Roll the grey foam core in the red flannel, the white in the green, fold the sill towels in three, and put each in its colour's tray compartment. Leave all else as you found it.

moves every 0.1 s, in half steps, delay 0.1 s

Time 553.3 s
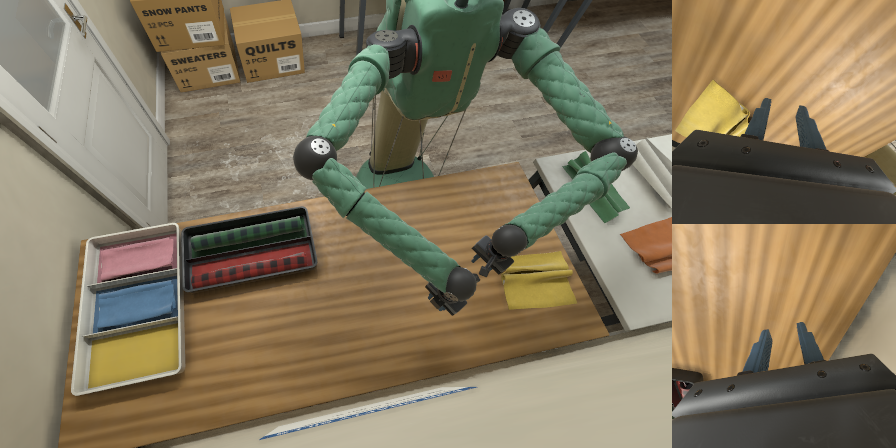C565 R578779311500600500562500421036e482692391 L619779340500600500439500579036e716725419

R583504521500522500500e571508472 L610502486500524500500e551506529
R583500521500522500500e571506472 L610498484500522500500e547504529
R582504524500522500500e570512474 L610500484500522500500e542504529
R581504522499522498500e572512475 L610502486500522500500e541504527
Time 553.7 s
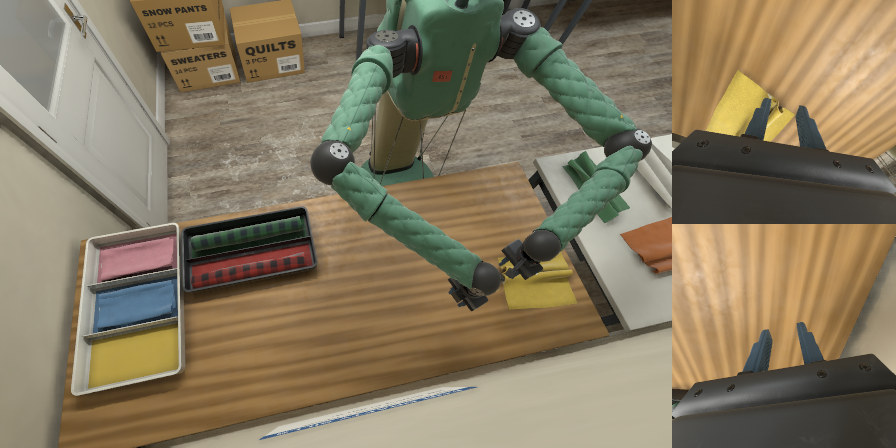C565 R595780315500600501549501413036e494691387 L642780337500600500453500588036e730724426

R583504521497520499500 L609504487500522500500e540506528
R586502519498522501500 L609504487500522500500e534506526
R593504520500524500500 L613504487499522498500e532504527
R601510522500524500500 L611508488499522498500e530506526
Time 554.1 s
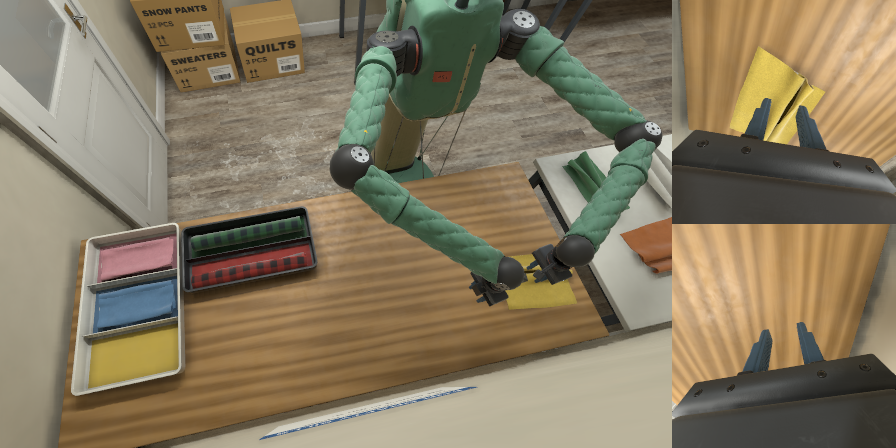C565 R615782319500600500532500405036e510690382 L667781333500600500470500595036e743724435

R605516522500524500500 L609516489498522501500e526512523
R603522518500520500500 L605522489500518500500e520516519
R602526514499518498500 L607526488500516500500e517516518
R598538512499514498500 L601538490499514498500e513520514
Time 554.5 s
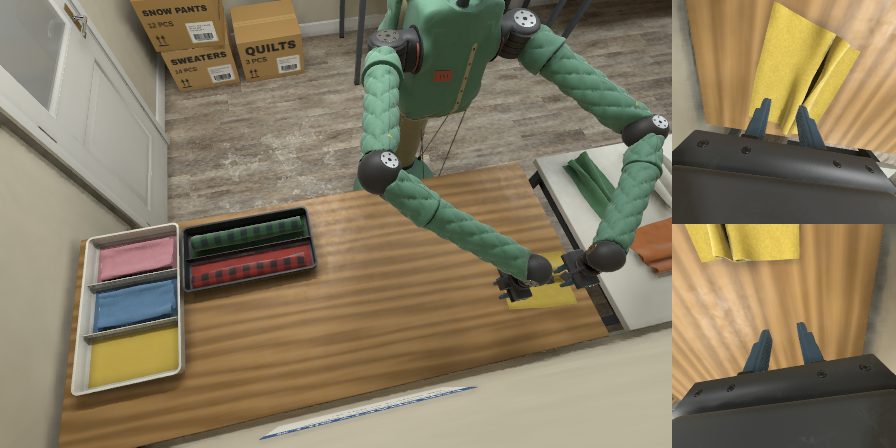C565 R634786322500600500519500402036e524692380 L687785330500600500482500598036e749724440

R594540507497512499500 L597542490499510498500
R585542507498510501500 L587540493499508498500
R576538507500508500500 L576534493500506500500
R556530507 L556526496498506501500
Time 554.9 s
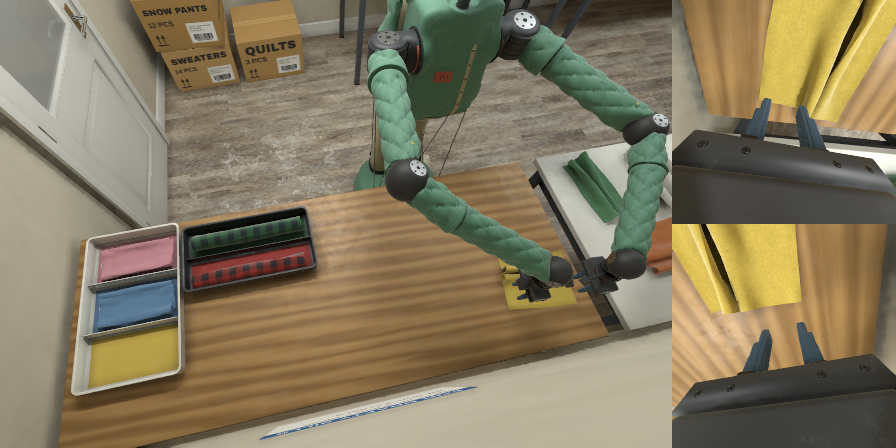C565 R655796323499600500510500400036e546700378 L709795328500600500490500599036e754728446

R536518505499504498500 L537518498
R516504501 L518506500499502498500
hold
L496496502
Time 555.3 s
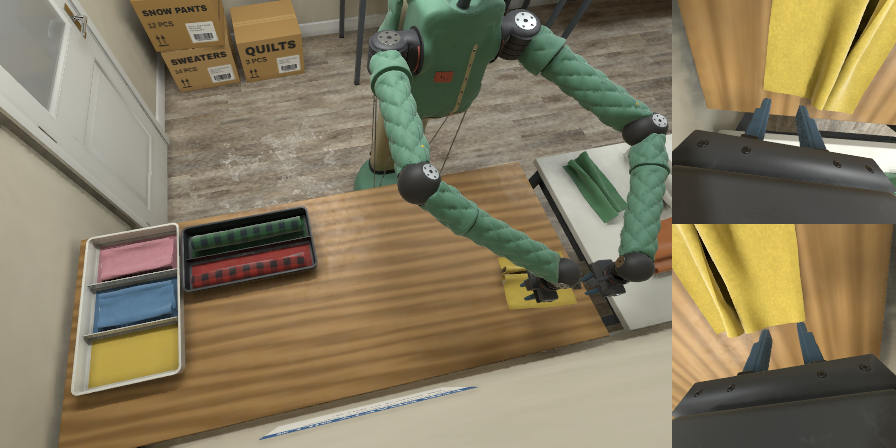C565 R660798323500600500508500400036e551703378 L714798328500600500492500600036e755730448

hold
hold
hold
L496496502
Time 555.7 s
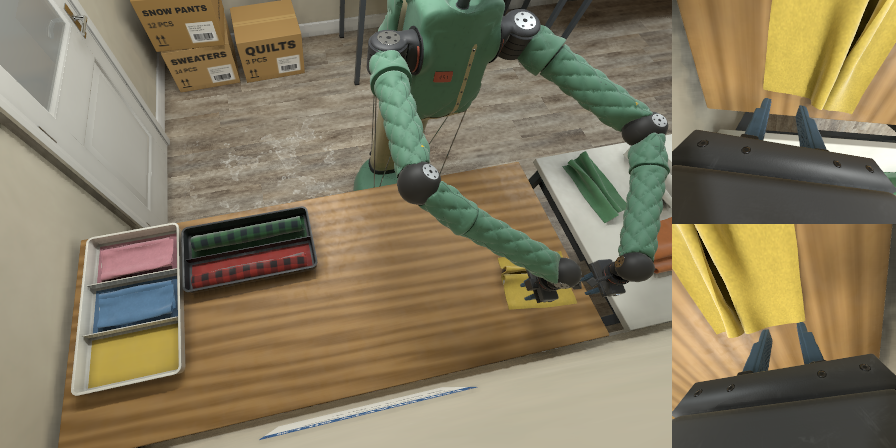C565 R661798323500600500508500400036e552703378 L714798328500600500491500600036e755730448

R496498502
hold
hold
L496496502
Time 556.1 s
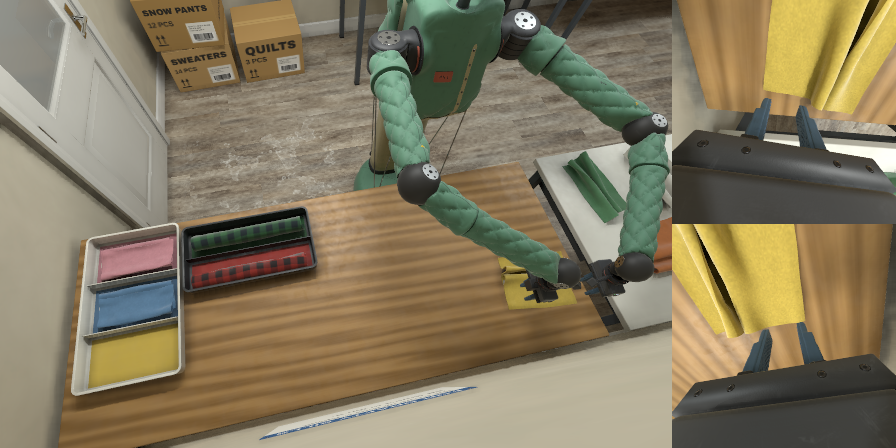C565 R660799323500600500508500400036e551703378 L714798328500600500492500600036e755730448

hold
R498500501 L497500499
R498506501 L497504499
R497516499 L496514497
R496526497 L496524495e475516479
R496534495 L493532494
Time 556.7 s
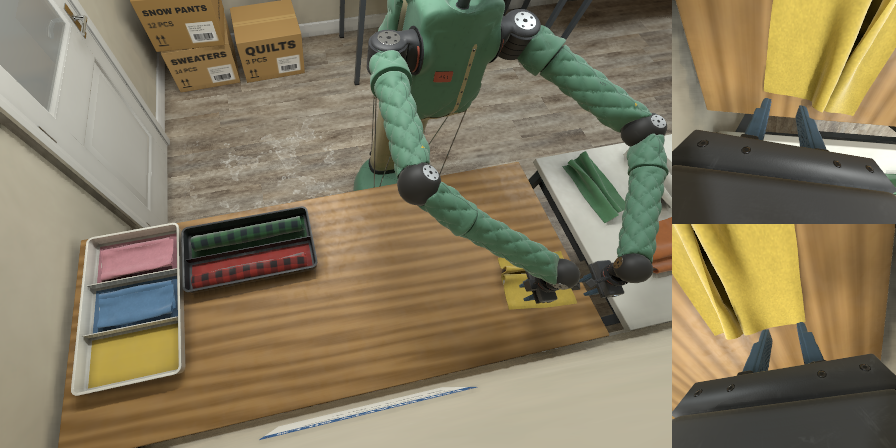C565 R660801323500600500508500400036e552704378 L714800327500600500492500600036e755730447

R496538495 L494538492
R495544498 L491544491500502500500
R494542496500502500500 L491542491
R494540496 L494540492
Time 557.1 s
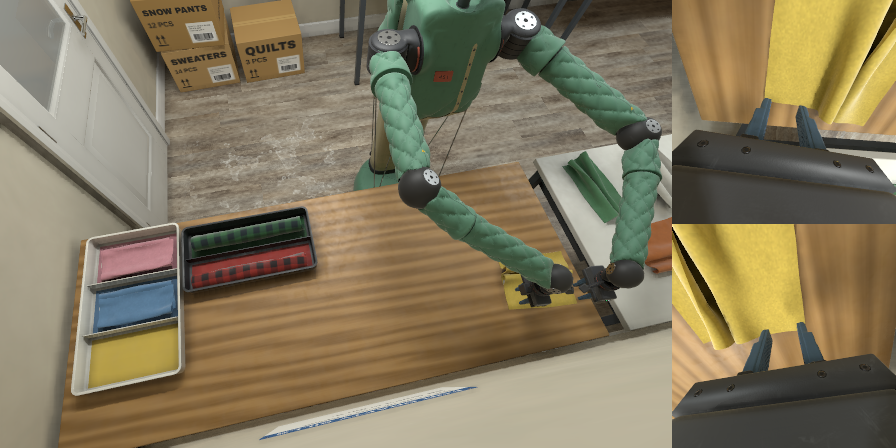C565 R660809322500600500508500400036e553709378 L713808325500600500492500600036e752734445

R495538498 L497536495
R497532499 L496530497
R497522499 L496520500
R496512500 L496510502
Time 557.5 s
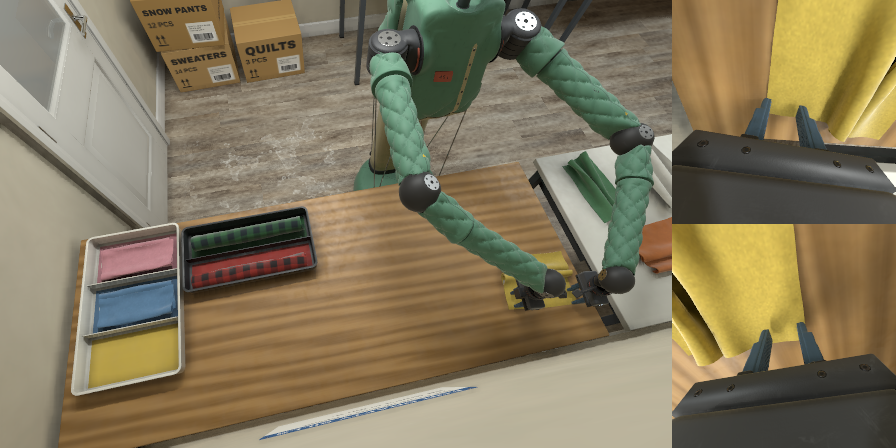C565 R660817321500600500507500400036e555714378 L712816323500600500492500600036e749738444

R496502502
L499498503
hold
hold
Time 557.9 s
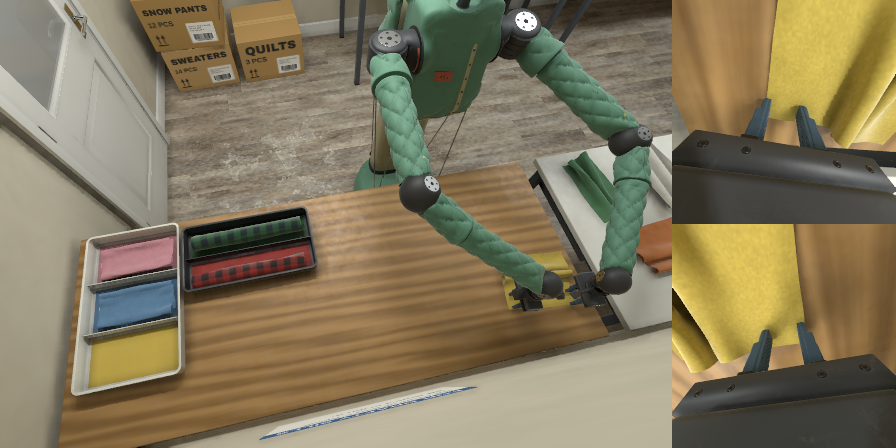C565 R659819321500600500507500400036e555716378 L712818323500600500492500600036e749739443

R498498501
R498500501 L496500502
R498502501 L496502502
R497504504 L498504501
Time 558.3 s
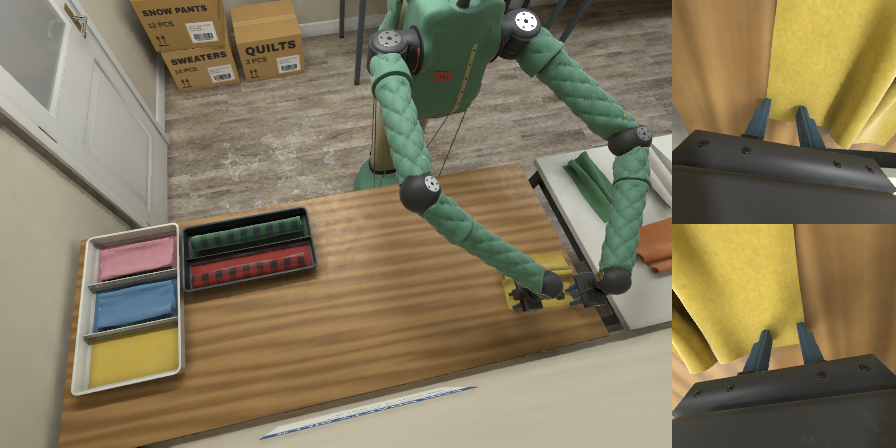C565 R659820321500600500507500400036e555716378 L712819323500600500492500600036e749739443

R497504504 L499502503
L499504503
R498504501
L498504501
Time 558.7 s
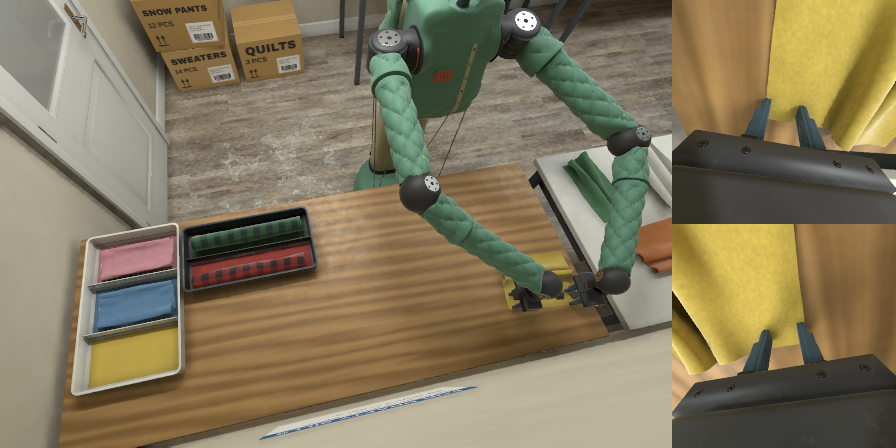C565 R659820321500600500507500400036e555716378 L712819323500600500492500600036e748740443

hold
hold
R498504501500500500495 L498504501500500500495
hold
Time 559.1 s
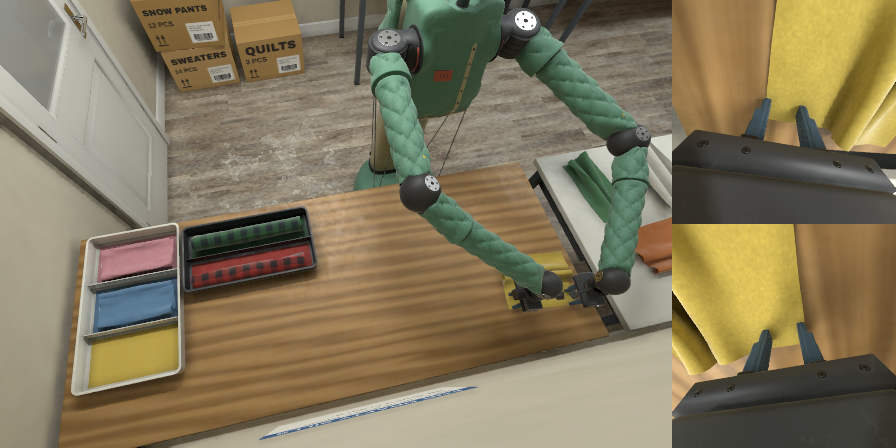C565 R659820321500600500507500400036e556717378 L712819323500600500492500600036e748740443

R496502502500500500495
R497502504500500500495 L499502503499500498495
hold
R497502504500500500495 L499502503500500500495
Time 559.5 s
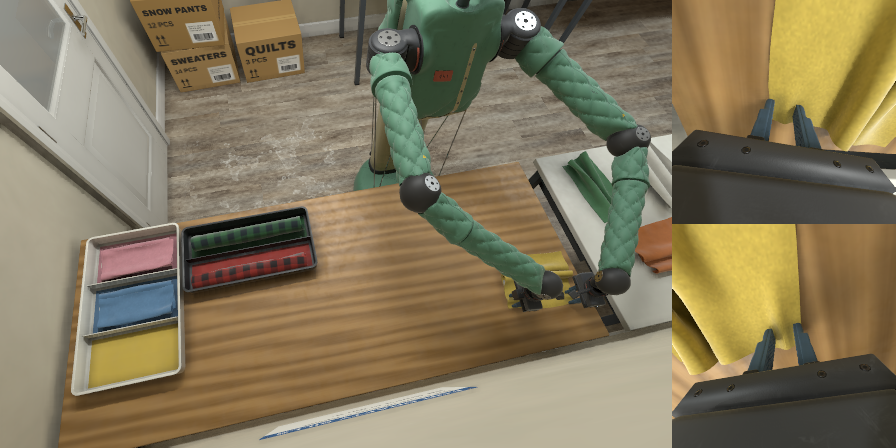C565 R659820321500600500507500400027e556717378 L712819323500600500492500600028e748740443

hold
R498502501500500500495 L499502503500500500495
hold
R496502502500500500495 L499502503500500500495
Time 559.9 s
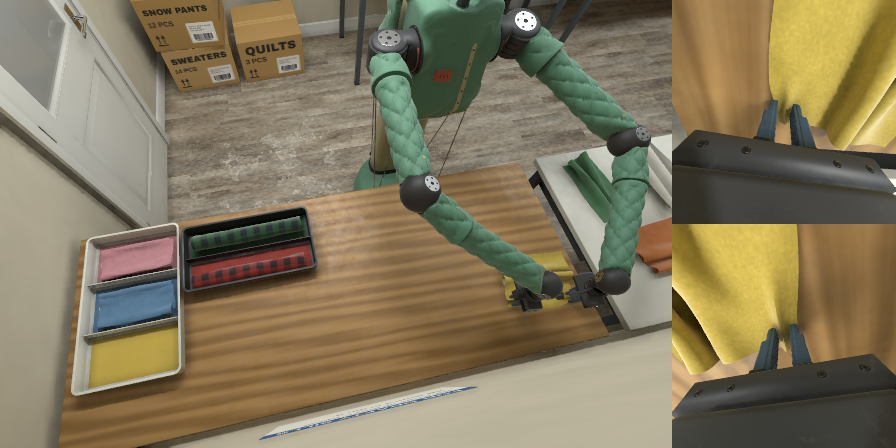C565 R659820321500600500507500400017e556717378 L712819323500600500492500600019e748740443

hold
R496502502500500500496 L499504503500500500496
hold
R497504504500500500497 L499502503499500498497
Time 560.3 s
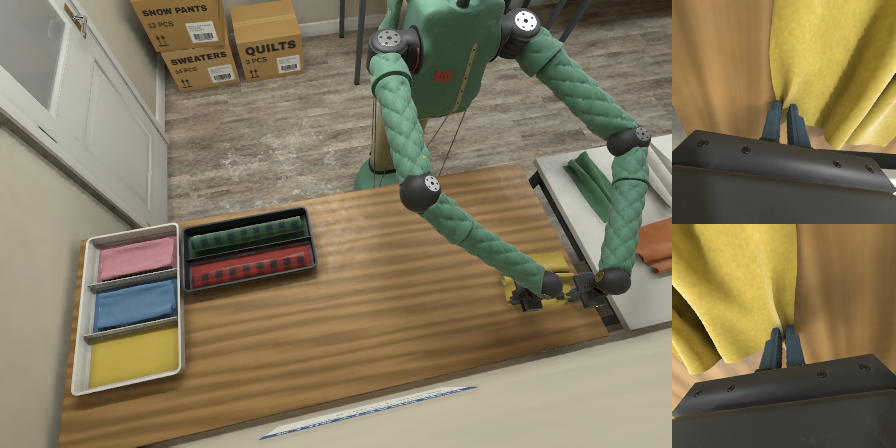C565 R659820321500600500507500400007e556717378 L712819323499600500492500600010e748740443

hold
R496502502 L498502501500500500497
hold
hold
